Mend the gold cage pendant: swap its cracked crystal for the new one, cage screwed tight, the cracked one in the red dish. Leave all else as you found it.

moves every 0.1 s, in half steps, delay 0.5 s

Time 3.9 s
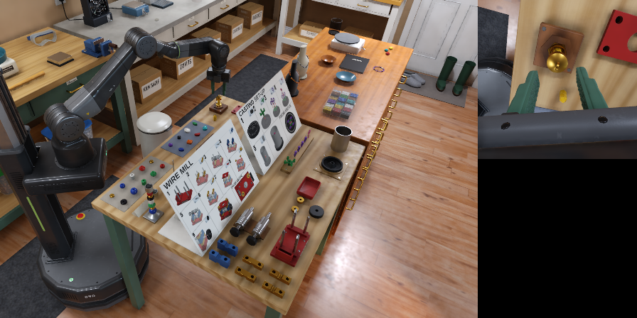C542 R490744634500600500599500483044e410661589

R496534499
R496526499
R497514501
hold
hold
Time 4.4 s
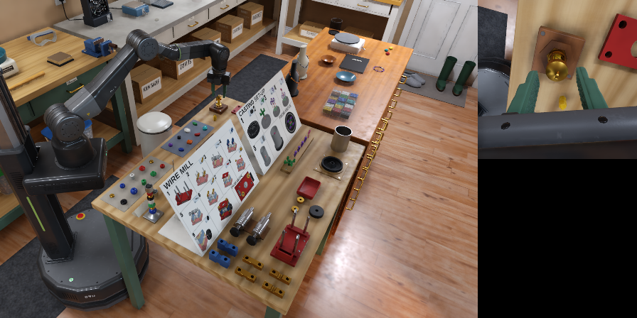C542 R490750635500600500599500484044e412665591

R498502499500500500460
hold
R496502501
hold
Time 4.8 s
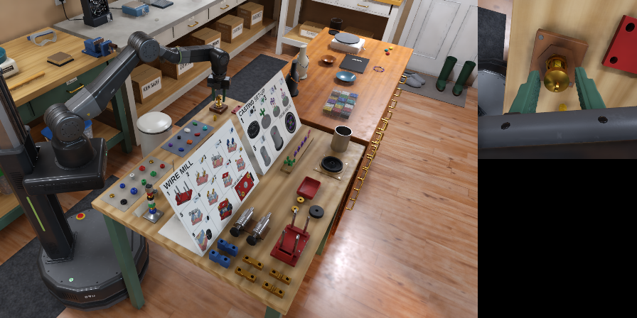C542 R490755635500600500599500484041e412666592

hold
hold
hold
hold
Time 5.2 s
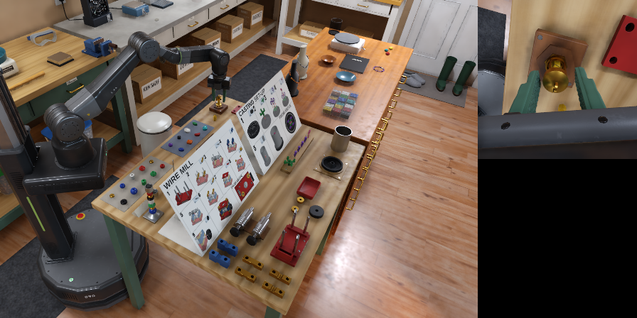C542 R490755635500600500599500484041e412666592

R497500501500472500500
R497500501500440500500
R497500501500412500500
R496500501500392500500
R496502501500384500500
R496502501500382500500
